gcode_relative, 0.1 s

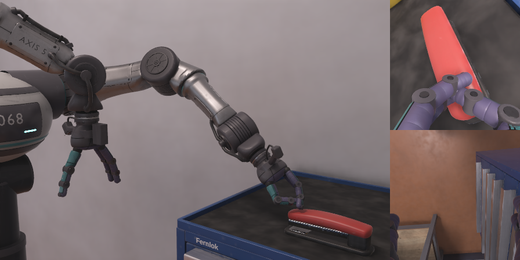R 326 10 112, 0 0 -100, 0 100 0, 83, tips 0 -50 96, 8 49 97, -8 49 97. L 559 277 58, 77 0 -64, -38 -81 -45, 0, tips 0 1 89, 8 7 95, -8 1 97. Camera 872 -383 307, -63 76 -17, 77 64 0

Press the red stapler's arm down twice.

T1 G91 G1 X0.0 Y-0.1 Z0.0
T2 G91 G1 X-0.1 Y-0.1 Z4.3
